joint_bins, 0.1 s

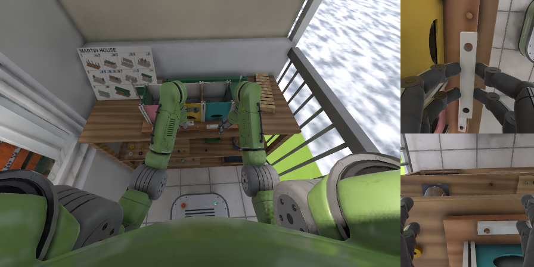R joints 0 -24 84 56 114 155 24, 467 -199 73, 0 -1 -100, 0 100 -1, 126, tips 19 -74 147, 18 74 146, -18 74 146, -18 -74 147. L joints -19 -16 75 63 118 145 141, 503 70 99, 19 -1 -98, -98 -4 -19, 13, tips 19 15 146, 18 -14 146, -18 -15 146, -18 14 146. Torso joints 626. Base. Camera 100 -4 676, 50 -3 -86, -5 -100 0

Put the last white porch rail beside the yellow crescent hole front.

128 128 128 128 128 128 128 255 128 128 128 128 128 128 128 128 128 128 128 128 124 136 119 125 131 124 134 0 128 128 128 128 128 128 128 128 128 128 128 128 128 128 128 128
